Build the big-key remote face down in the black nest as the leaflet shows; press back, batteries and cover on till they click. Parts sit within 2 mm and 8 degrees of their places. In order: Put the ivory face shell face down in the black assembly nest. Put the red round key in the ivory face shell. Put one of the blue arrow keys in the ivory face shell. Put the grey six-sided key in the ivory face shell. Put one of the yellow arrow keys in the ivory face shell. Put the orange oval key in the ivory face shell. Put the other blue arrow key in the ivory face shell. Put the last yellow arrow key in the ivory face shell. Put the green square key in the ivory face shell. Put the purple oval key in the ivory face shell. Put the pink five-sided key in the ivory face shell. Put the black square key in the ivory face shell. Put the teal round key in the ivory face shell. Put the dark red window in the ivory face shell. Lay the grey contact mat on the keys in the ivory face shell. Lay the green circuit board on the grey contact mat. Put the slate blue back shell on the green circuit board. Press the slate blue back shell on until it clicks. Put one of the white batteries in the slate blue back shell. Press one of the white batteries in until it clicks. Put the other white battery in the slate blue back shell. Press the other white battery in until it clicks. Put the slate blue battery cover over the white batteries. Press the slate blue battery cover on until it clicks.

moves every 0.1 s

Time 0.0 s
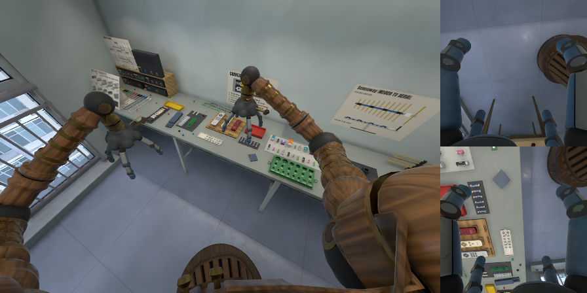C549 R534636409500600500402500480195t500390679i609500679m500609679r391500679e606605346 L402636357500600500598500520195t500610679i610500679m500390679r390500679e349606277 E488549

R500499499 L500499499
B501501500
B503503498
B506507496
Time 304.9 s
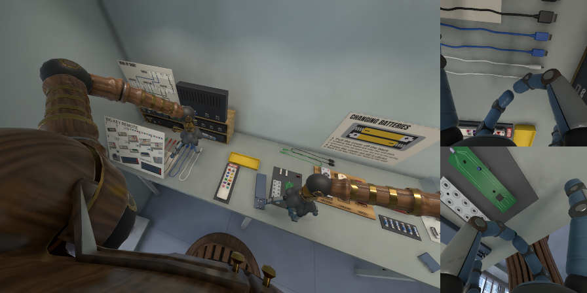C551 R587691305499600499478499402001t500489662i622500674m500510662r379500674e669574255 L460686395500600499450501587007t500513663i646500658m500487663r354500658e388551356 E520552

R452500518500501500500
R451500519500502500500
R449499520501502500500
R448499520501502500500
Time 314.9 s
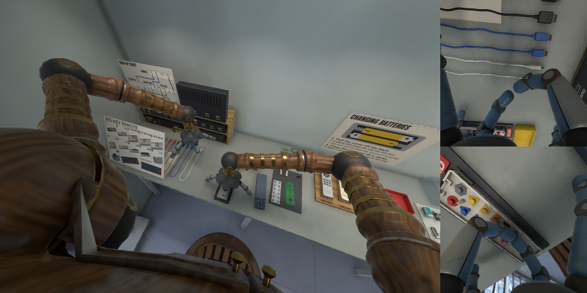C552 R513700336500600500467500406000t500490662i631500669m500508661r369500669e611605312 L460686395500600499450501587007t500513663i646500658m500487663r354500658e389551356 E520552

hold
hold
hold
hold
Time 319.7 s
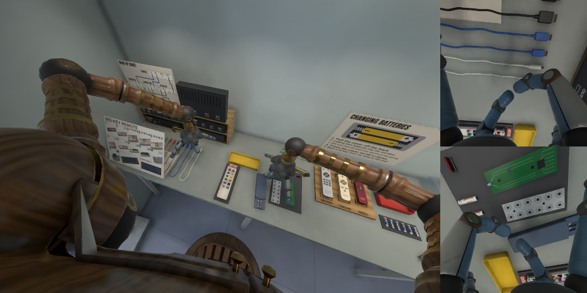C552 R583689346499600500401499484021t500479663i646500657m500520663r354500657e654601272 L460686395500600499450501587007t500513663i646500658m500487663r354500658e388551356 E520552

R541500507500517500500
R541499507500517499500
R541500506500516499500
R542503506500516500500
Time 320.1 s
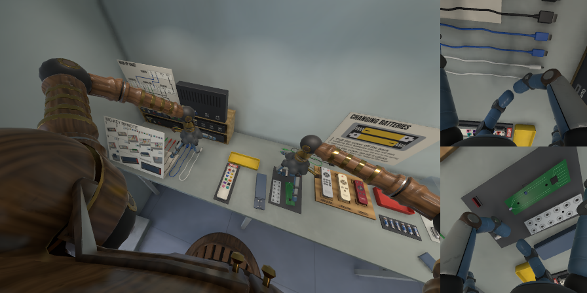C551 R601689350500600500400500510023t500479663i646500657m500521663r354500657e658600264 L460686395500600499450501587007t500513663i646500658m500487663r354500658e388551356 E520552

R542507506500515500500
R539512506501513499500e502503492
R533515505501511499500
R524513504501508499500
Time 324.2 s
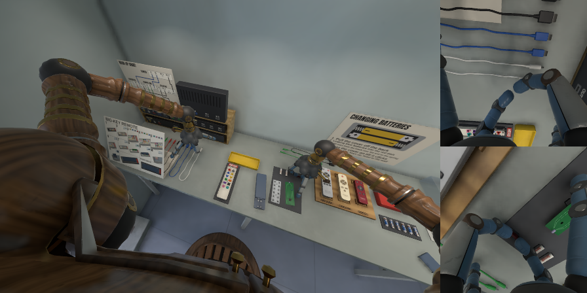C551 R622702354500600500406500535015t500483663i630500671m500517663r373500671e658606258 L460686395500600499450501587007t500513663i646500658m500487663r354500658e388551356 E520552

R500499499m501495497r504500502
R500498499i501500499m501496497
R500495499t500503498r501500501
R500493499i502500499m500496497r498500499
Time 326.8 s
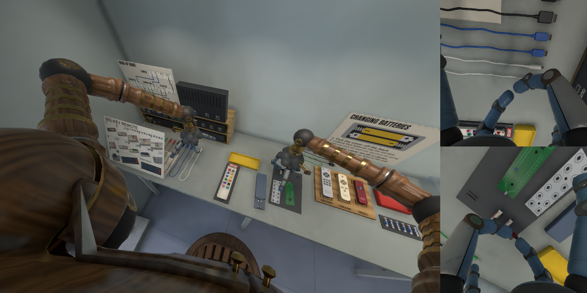C552 R592689359500600499406501535015t500483663i631500669m500518664r369500669e653603273 L460686395500600499450501587007t500513663i646500658m500487663r354500658e388551356 E520552

R459499506e481506525
R459499506e480506525
R458499506e479506525
R458499506e478505525
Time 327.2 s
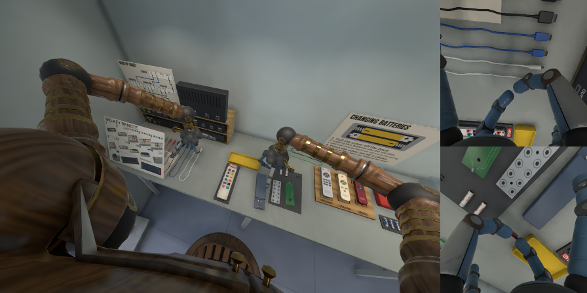C552 R574689362500600499406501535015t500483663i631500669m500518664r369500669e644605284 L460686395500600499450501587007t500513663i646500658m500487663r354500658e388551356 E520552

R459499506501499501500e477505525
R459499506e476504524
R459499505
R458499505
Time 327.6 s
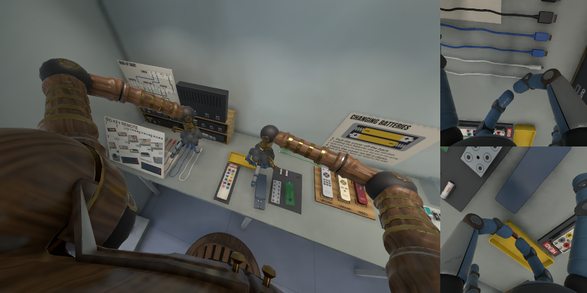C552 R556689365500600500406500534015t500483663i631500669m500518664r369500669e634607294 L460686395500600499450501587007t500513663i646500658m500487663r354500658e388551356 E520552

R458499505
R459499504
R460499502e471501522
R458501501e469500522
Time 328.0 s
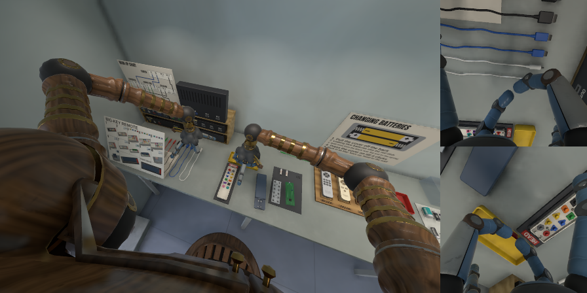C552 R537689367500600500406500534015t500483663i631500669m500518664r369500669e622609304 L460686395500600499450501587007t500513663i646500658m500487663r354500658e388551356 E520552

R457502500
R462505499
R472509500
R484512500
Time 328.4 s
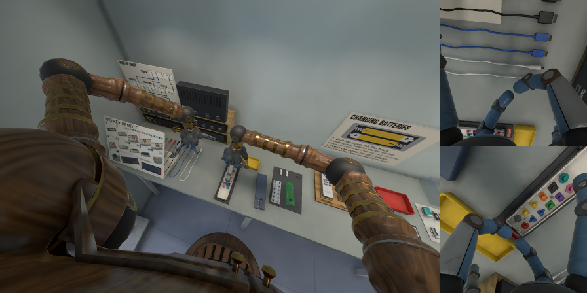C552 R522693367500600500406500534015t500483663i631500669m500518664r369500669e610611310 L460687395500600499450501587007t500513663i646500658m500487663r354500658e389551356 E520552

R494512500
R499507500
hold
Rm499496497
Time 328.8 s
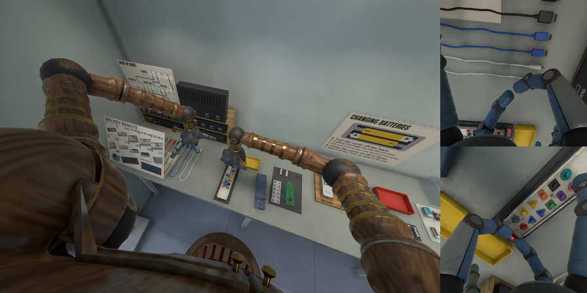C552 R521695368500600500406500534015t500483663i631500669m500518664r369500669e608613310 L460686395500600499450501587007t500513663i646500658m500487663r354500658e389551356 E520552

R500499498
hold
hold
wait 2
R501499498
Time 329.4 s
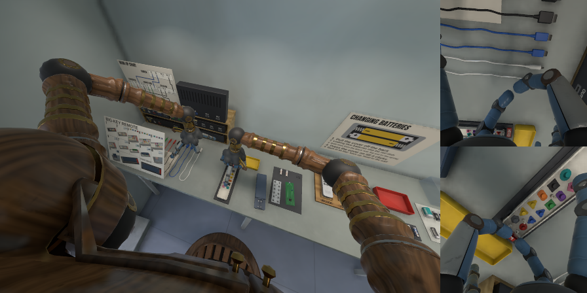C552 R521695368500600500406500534015t500483663i631500669m499518663r369500669e608613310 L460686395500600499450501587007t500513663i646500658m500487663r354500658e389551356 E520552

hold
hold
hold
R501501499500501499500
R501503499
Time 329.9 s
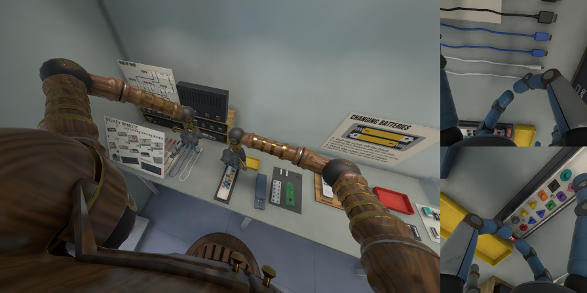C552 R522696368500600500406500535015t500483663i631500669m499518663r369500669e608613310 L460686395500600499450501587007t500513663i646500658m500487663r354500658e389551356 E520552

R501503499
R501503499
hold
hold
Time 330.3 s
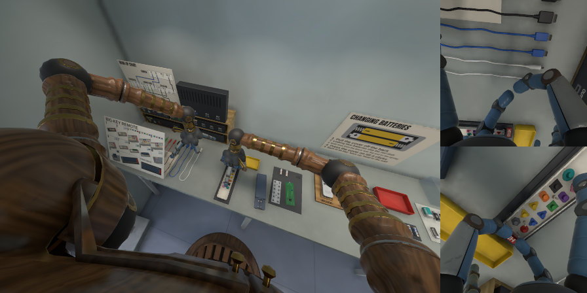C552 R522697368500600500406500535015t500483663i631500669m499518663r369500669e607613310 L460686395500600499450501587007t500513663i646500658m500487663r354500658e389551356 E520552

hold
R500500499
R499500499
hold
hold
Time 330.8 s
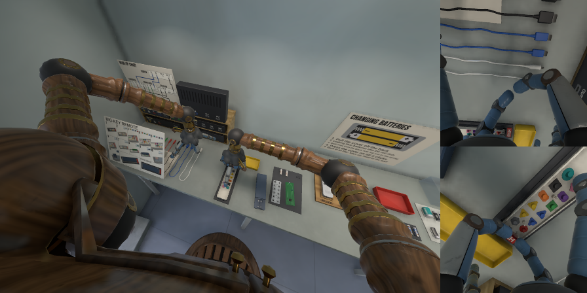C552 R521697368501600500406500535015t500483663i631500669m499518663r369500669e607613310 L460686395500600499450501587007t500513663i646500658m500487663r354500658e389551356 E520552

hold
hold
R501500498
R501501498
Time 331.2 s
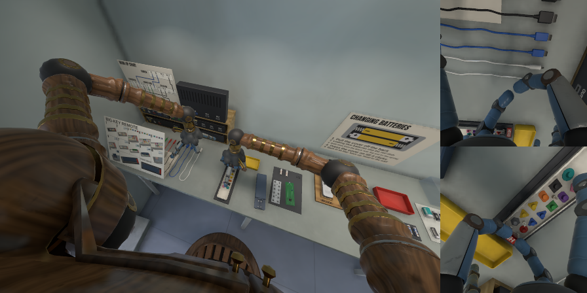C552 R521698368501600500406500535015t500483663i631500669m499518663r369500669e607614310 L460686395500600499450501587007t500513663i646500658m500487663r354500658e389551356 E520552

R501501499
hold
R500500499
Rm500497498
hold
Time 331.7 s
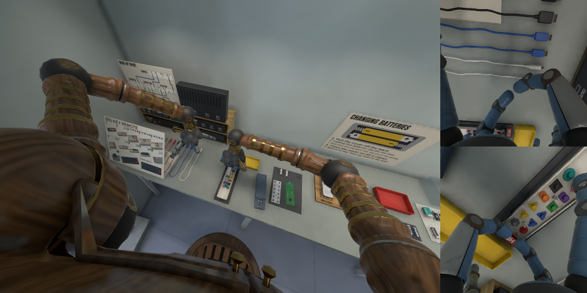C552 R521698368501600500406500535015t500483663i631500669m499518663r369500669e607614310 L460686395500600499450501587007t500513663i646500658m500487663r354500658e389551356 E520552

hold
R501500499
hold
R501501499
R500501499
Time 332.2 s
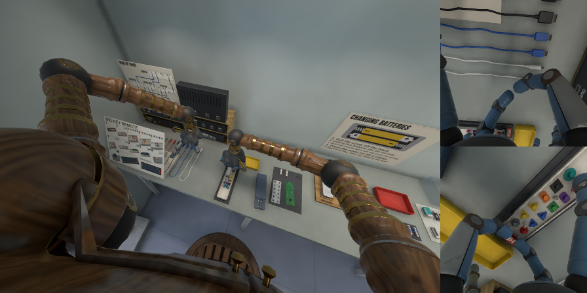C552 R522699368501600500406500535015t500483663i631500669m499518663r369500669e607614310 L460686395500600499450501587007t500513663i646500658m500487663r354500658e389551356 E520552

hold
R501500498
Rm501497498
hold
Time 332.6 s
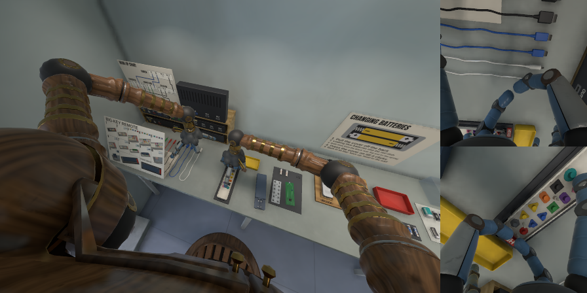C552 R522699368501600500406500535011t500486661i631500669m499516662r369500669e607614309 L460686395500600499450501587007t500513663i646500658m500487663r354500658e389551356 E520552

hold
hold
hold
hold
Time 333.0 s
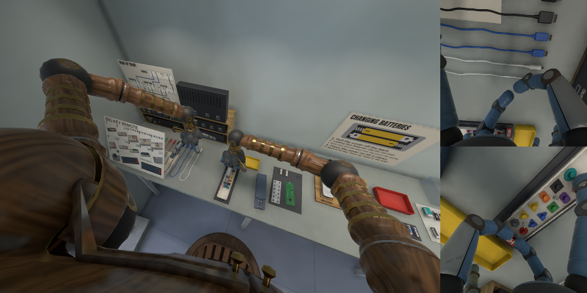C552 R522699368501600500406500535010t500486661i631500669m500516662r369500669e607614309 L460687395500600499450501587007t500513663i646500658m500487663r354500658e389551356 E520552

Rt500499501i502500499r498500499
Rt500497501i507500495m500501500r493500495
Rt500494501i511500492m500504501r487500490
Rt500494501i512500491m500505501r487500490
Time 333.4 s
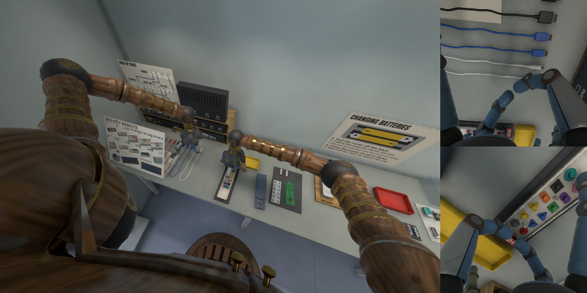C552 R522699368501600500406501535013t500483662i636500665m500517662r363500665e607614309 L460686395500600499450501587007t500513663i646500658m500487663r354500658e389551356 E520552

hold
R500499499t500498501i505500496
Rt500498500m500502500
Rt500499500
Rt500498500m500502500
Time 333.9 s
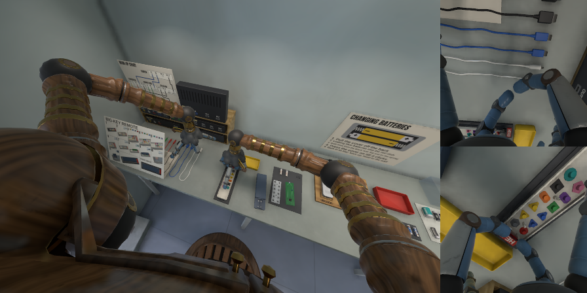C552 R521699368501600500406501535023t500478662i645500658m500521663r354500658e607614309 L460686395500600499450501587007t500513663i646500658m500487663r354500658e389551356 E520552

R500497499
R500494499t500496500m500504500e499494504
R501490499
R501486499t500495500m500506500
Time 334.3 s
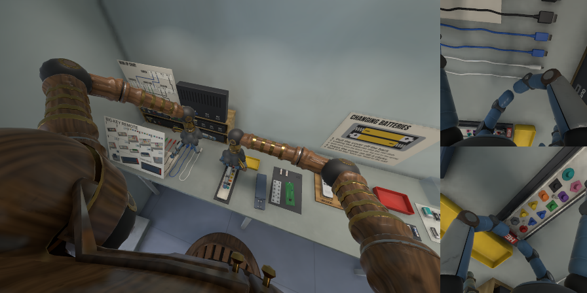C552 R521697368501600500406501535030t500475663i645500658m500524662r354500658e607612310 L460686395500600499450501587007t500513663i646500658m500487663r354500658e389551356 E520552

R500483498t500495500m500505500
R500486498
R500493499
hold
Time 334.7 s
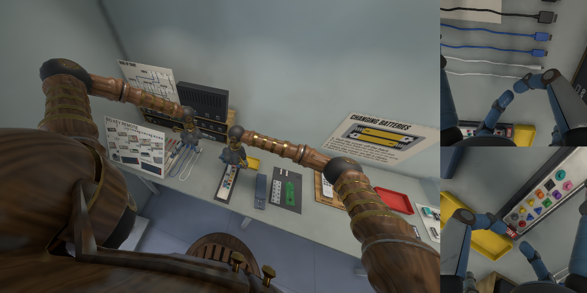C552 R521692368500600500406500535039t500470663i645500658m500529662r354500658e608611311 L460686395500600499450501587007t500513663i646500658m500487663r354500658e389551356 E520552

hold
hold
R508497494
R517495489t500499500m500501500
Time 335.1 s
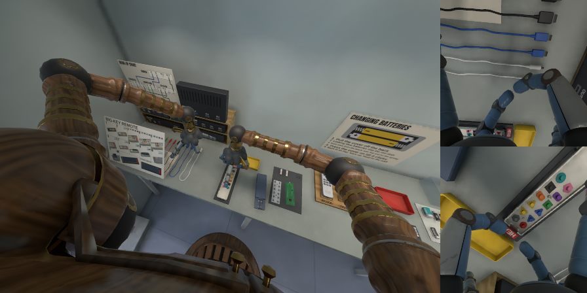C552 R524691366501600500406500535039t500470663i645500658m500529663r354500658e610611310 L460687395500600499450501587007t500513663i646500658m500487663r354500658e389551356 E520552

R526494484
R532495481e529498484
R536497479500499500500m500501500e532497480
R539498477e534499475
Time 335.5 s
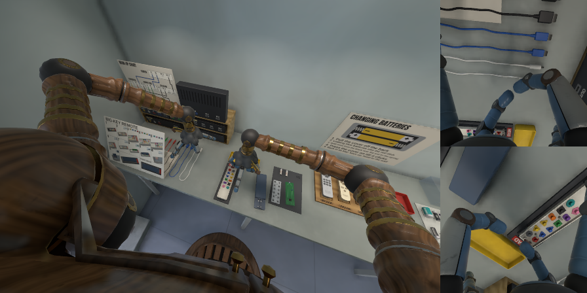C552 R538689358500600501406500534041t500469662i645500658m500530663r354500658e623610302 L460686395500600499450501587007t500513663i646500658m500487663r354500658e388551356 E520552

R542500476e535500471
R543501477499500501500e535500469
R543501477499499501500e533499467
R543502477e531498466
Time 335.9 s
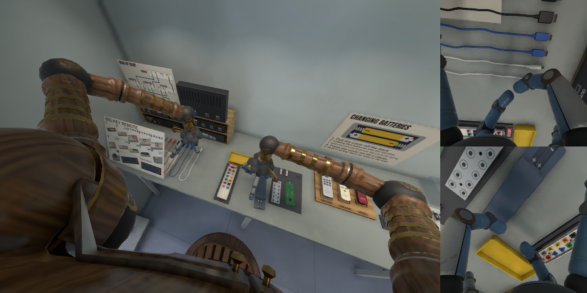C552 R556690348499600501406499533041t500469662i645500658m500531663r354500658e638610288 L460686395500600499450501587007t500513663i646500658m500487663r354500658e388551356 E520552

R542502478500499500500e529496466
R541503479500499501500e527496466
R539504479e524495466
R537505480
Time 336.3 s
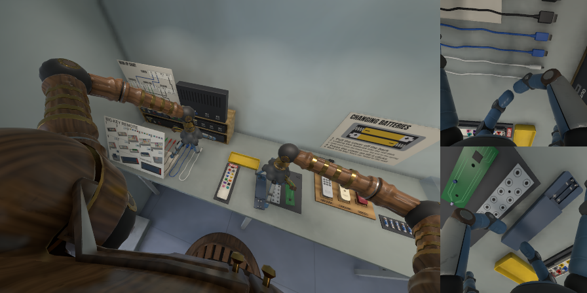C551 R573692340498600502405497532042t500469662i645500658m500531663r354500658e651609271 L460686395500600499450501587007t500513663i646500658m500487663r354500658e388551356 E520552

R531508483
R526512486
R518514490500500500500
R512512493
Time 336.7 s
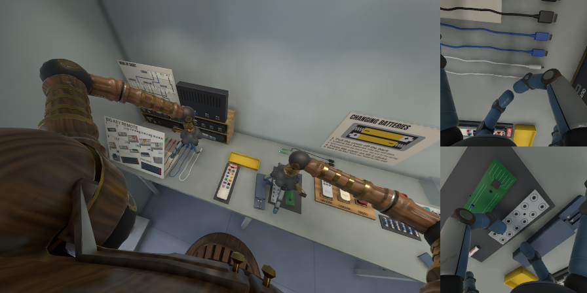C551 R583697335497600501405497532042t500469662i645500658m500531663r354500658e656609260 L460687395500600499450501587007t500513663i646500658m500487663r354500658e388551356 E520552

R506507496
hold
hold
hold
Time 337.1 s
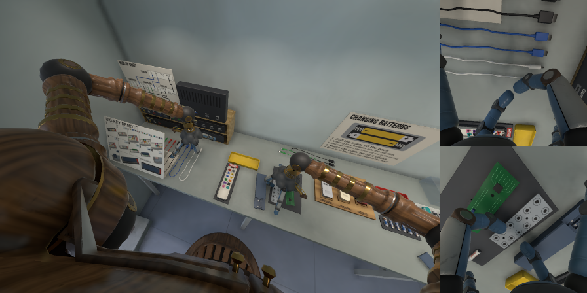C551 R584698334498600501405497532042t500469662i645500658m500531663r354500658e657609259 L460687395500600499450501587007t500513663i646500658m500487663r354500658e388551356 E520552

hold
hold
R500501499
R500502499
R500503499
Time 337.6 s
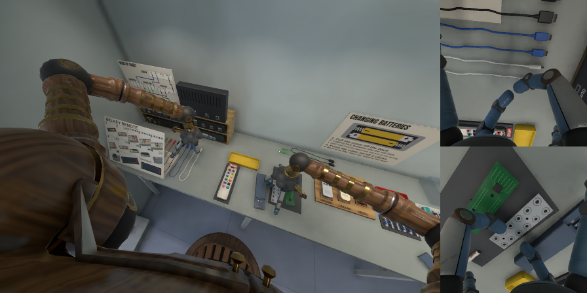C551 R584699334498600501405497532042t500469662i645500658m500531663r354500658e656610259 L460687395500600499450501587007t500513663i646500658m500487663r354500658e388551356 E520552

R500504499
R500505499500499501500
R500505499
R500505499
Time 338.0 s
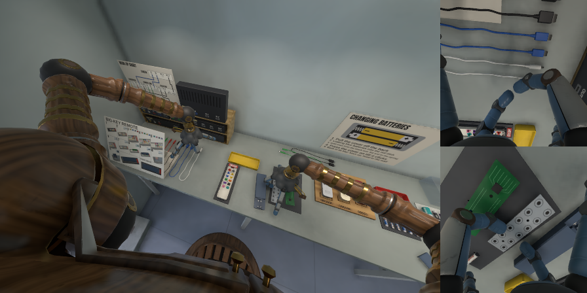C551 R584701334497600501405497531042t500469662i645500658m500531663r354500658e656611259 L460687395500600499450501587007t500513663i646500658m500487663r354500658e388551356 E520552

R500505499
R500505499
R500504500
R500503500
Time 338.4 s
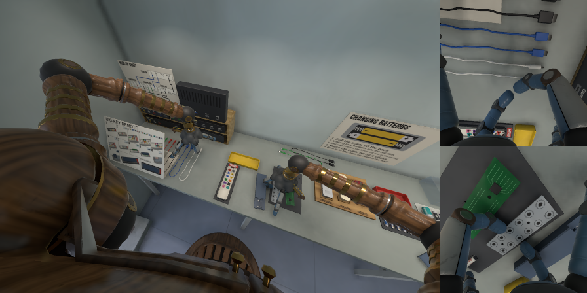C551 R584704335497600501405497531041t500469662i645500658m500530662r354500658e655612259 L460687395500600499450501587007t500513663i646500658m500487663r354500658e388551356 E520552

R500502499500500500500
Rm500501501
hold
hold
Rm500502501
